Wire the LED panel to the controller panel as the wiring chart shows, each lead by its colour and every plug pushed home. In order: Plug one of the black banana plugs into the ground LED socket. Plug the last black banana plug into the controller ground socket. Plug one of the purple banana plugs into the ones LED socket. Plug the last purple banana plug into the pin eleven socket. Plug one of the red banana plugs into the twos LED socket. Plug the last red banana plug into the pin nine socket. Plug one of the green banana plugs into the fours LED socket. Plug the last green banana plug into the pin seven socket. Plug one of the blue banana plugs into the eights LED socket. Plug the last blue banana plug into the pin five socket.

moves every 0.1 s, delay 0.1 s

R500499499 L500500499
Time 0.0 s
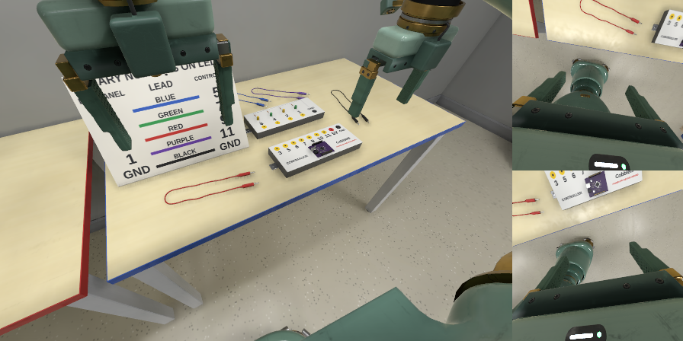C550 R560557334501600500592499538110e618530300 L479542297499600500592501538110e420491257 E478550

E508498
E530494
R500500500 L500499500 E561487
E594480
E623474
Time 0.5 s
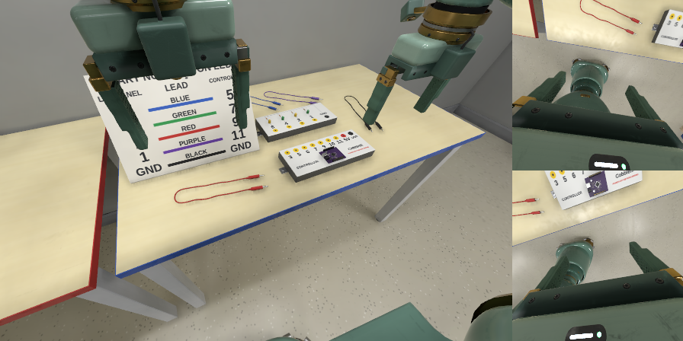C549 R570558328501600500596499529110e625531288 L486542299499600500596501529110e423492265 E483549

E643470
E652468
E649469
E635472
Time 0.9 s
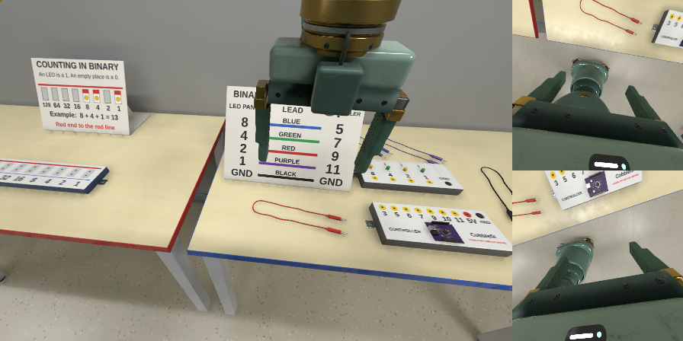C542 R612560277501600499597499474110e638533214 L525545296499600501597501475110e454494300 E515542

E610477
E576484
hold
hold
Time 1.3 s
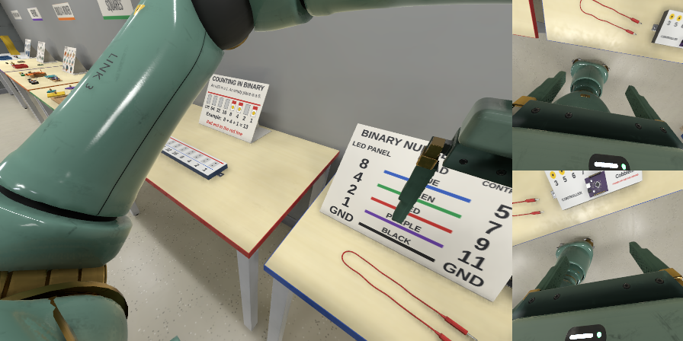C536 R622563216500600499572499431110e614536150 L556547276500600501572501431110e495497314 E544536

hold
hold
hold
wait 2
E494504
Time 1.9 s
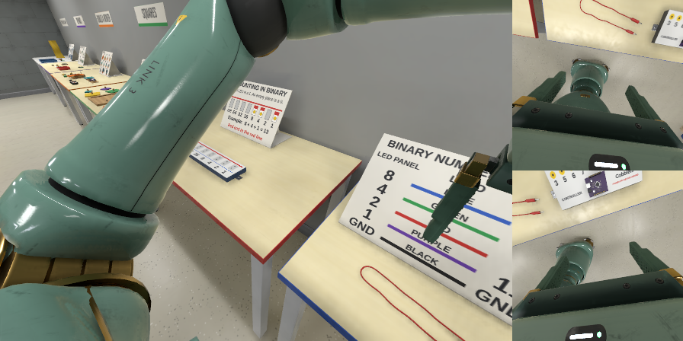C535 R622563209500600499567499426110e609536143 L559547272500600501567501426110e501497315 E548535

E473518
E440539
E406561
E380577
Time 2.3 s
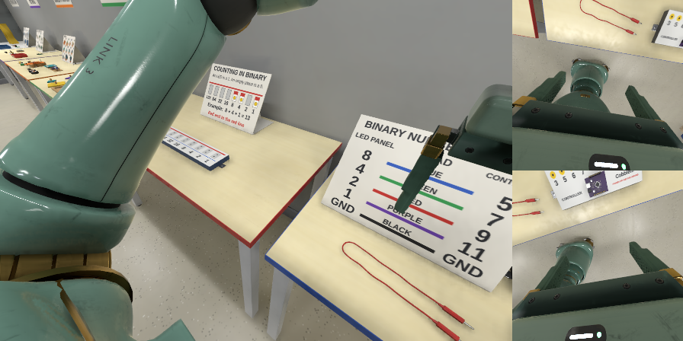C540 R623561226500600499577499436110e620534158 L552545280500600501577501436110e489495314 E540540

E369584
E375580
E398566
E433543
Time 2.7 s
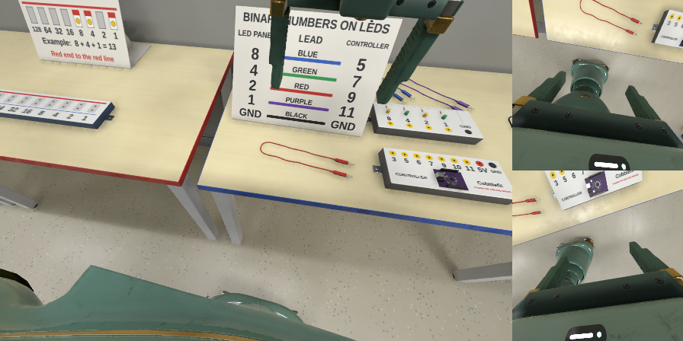C560 R607554290501600499599499483110e639527231 L519538302499600501599501484110e447488299 E510560

hold
hold
hold
hold
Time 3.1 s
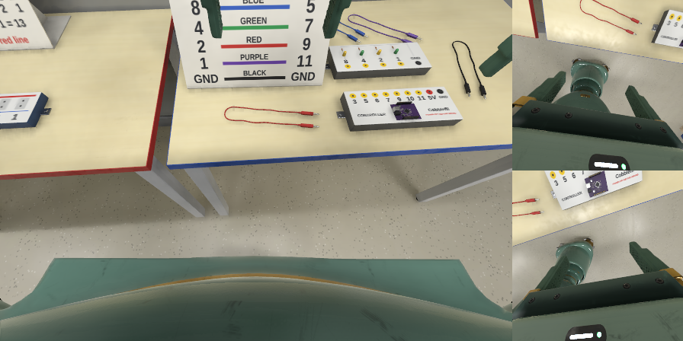C566 R596552309501600499600499500110e637525255 L507536305499600501600501500110e436486290 E500566

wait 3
B501499500
B503496500
B505492500
B507488500
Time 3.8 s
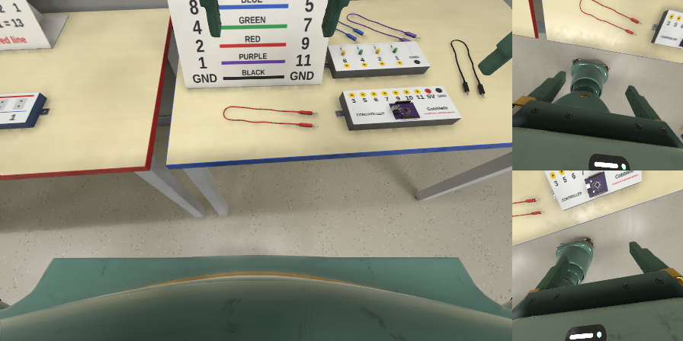C566 R596552309501600499600499501110e637525256 L507536305499600501600501501110e437486290 E500566

B509484500
B511480500
B513477500
B515474501
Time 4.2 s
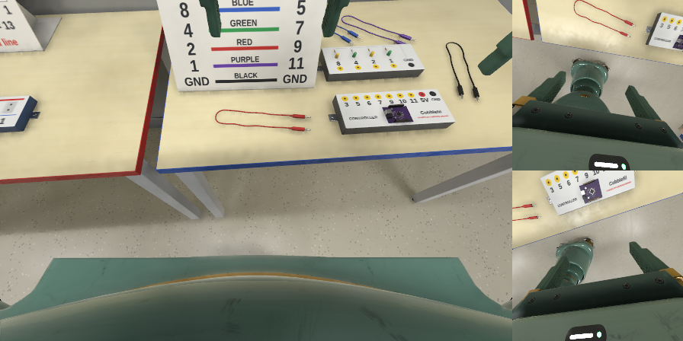C566 R596552309501600499600499501110e637525256 L507536305499600501600501501110e437486290 E500566

B518471501
B519468500
B520465500
B522463500
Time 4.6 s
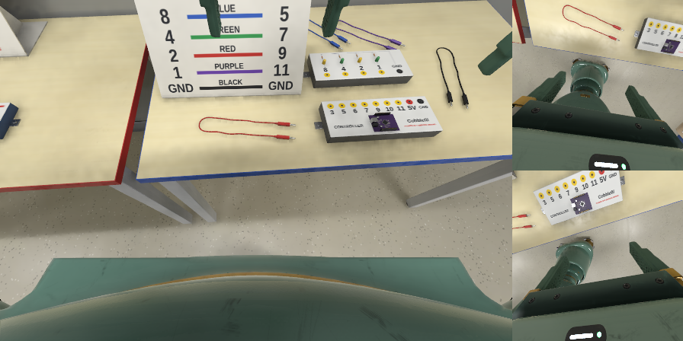C566 R596552309501600499600499501110e637525256 L507536305499600501600501501110e437486290 E500566

B524460500
B525459501
B525457501
B526456500
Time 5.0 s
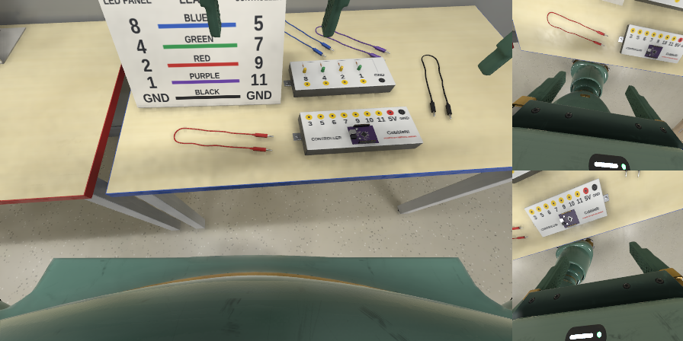C566 R596552309501600499600499501110e637525256 L507536305499600501600501501110e436486290 E500566

B527455500
B527454500
B527454501
B527454501
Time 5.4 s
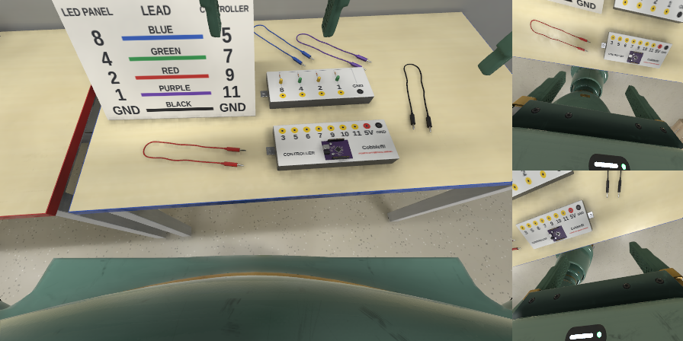C566 R596552309501600499600499501110e637525256 L507536305499600501600501501110e436486290 E500566

B527455500
B526456500
B525456500
B525457501
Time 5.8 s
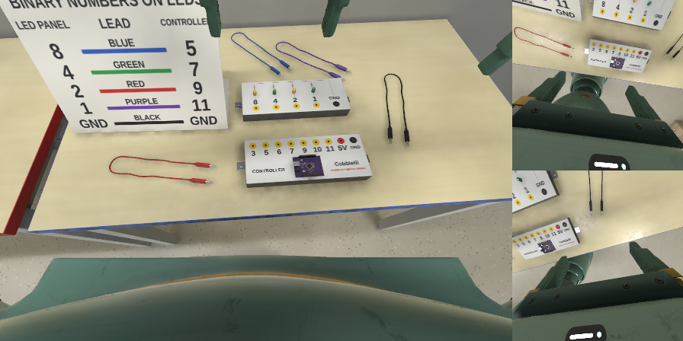C566 R596552309501600499600499501110e637525256 L506536305499600501600501501110e436486290 E500566

B524459501
B523461500
B522463500
B520466500
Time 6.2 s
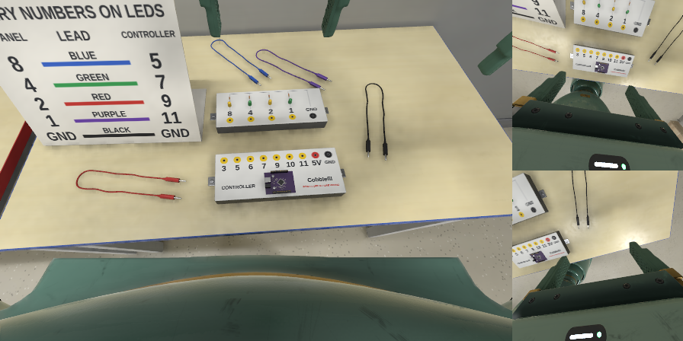C566 R596552309501600499600499501110e637525256 L506536305499600501600501501110e436486290 E500566

B519469500
B517472500
R499499499 B515475501
B513478501
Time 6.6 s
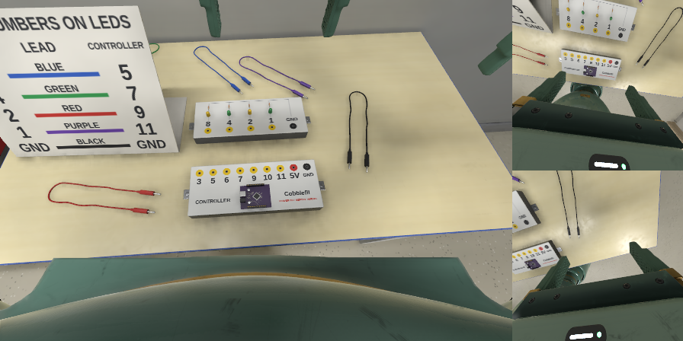C566 R596552309501600499600499501110e637525256 L506536305499600501600501501110e436486290 E500566

B511481500
B509485500
B506489500
B504493500
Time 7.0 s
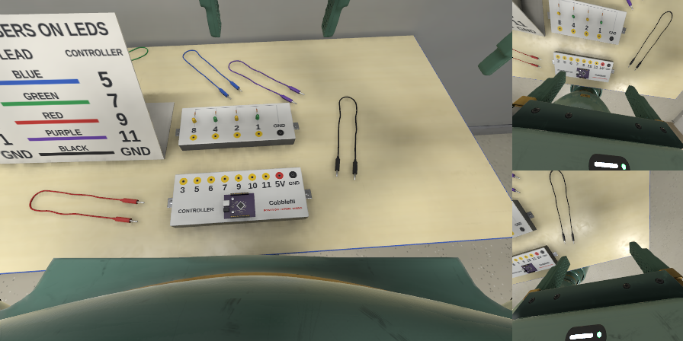C566 R596552309501600499600499501110e636525256 L506536305499600501600501501110e436486290 E500566

hold
hold
hold
hold
